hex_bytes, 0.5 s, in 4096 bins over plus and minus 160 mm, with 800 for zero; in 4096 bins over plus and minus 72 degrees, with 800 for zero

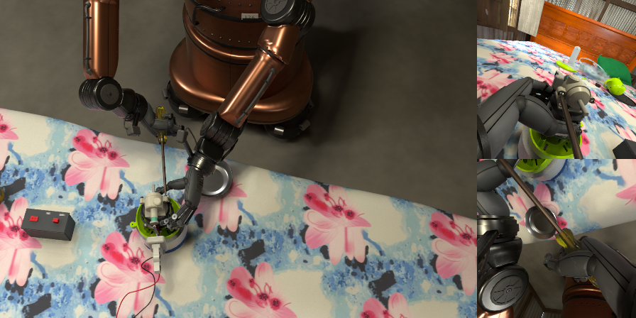R -113 1110 646, 98 18 10, -18 98 -3, 0, tips 29 46 96, 17 34 55, 5 33 55, -7 29 51. L -162 1134 452, -87 34 -35, -37 0 93, 56, tips 13 -4 105, 17 -73 106, 3 -73 105, -10 -76 102. Camera 1273, 1 89 45, 100 -1 0

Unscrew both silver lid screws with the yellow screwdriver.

7F98FE7CC5C27F1805FFF8008008008008008008008008008008008008008008008008008007E4800800800800800800800800800800800800
